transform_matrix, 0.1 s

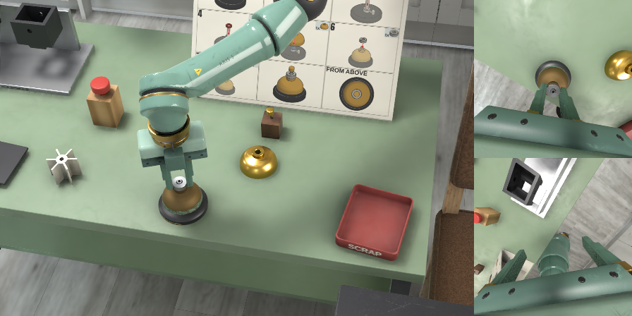R 469 -105 254, 0 0 -100, 0 -100 0, 110. L 545 438 74, 0 0 -100, -93 38 0, 25. Base. Camera 852 1260 1114, -30 -58 -75, -85 52 -6
right matrix: 1.000 0.000 -0.001 0.469 0.000 -1.000 0.000 -0.105 -0.001 0.000 -1.000 0.254; gripper: 0.110
left matrix: -0.377 -0.926 0.002 0.545 -0.926 0.377 0.002 0.438 -0.002 -0.001 -1.000 0.074; gripper: 0.025
base: 0.000 0.000 0.000

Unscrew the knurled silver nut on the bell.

left matrix: 0.093 -0.996 0.000 0.545 -0.996 -0.093 0.002 0.438 -0.002 0.000 -1.000 0.071; gripper: 0.000
